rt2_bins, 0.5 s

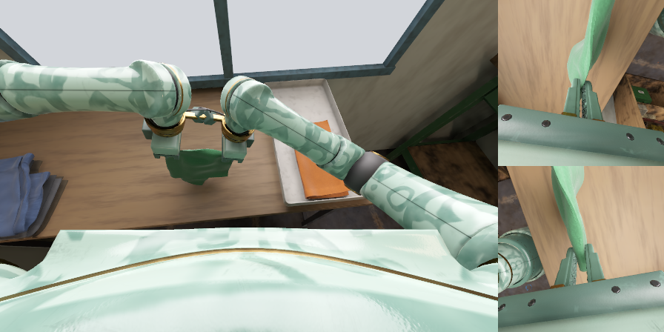R 365 63 943, 4 29 -96, 100 5 6, 15. L 356 192 980, 6 27 -96, -100 -5 -7, 5. Base. Head 0 64. Camera 117 0 1385, 44 0 -90, 0 -100 0

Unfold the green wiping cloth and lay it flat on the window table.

0 129 144 116 177 134 124 238 132 133 142 178 134 125 246 128 128 128 128 128
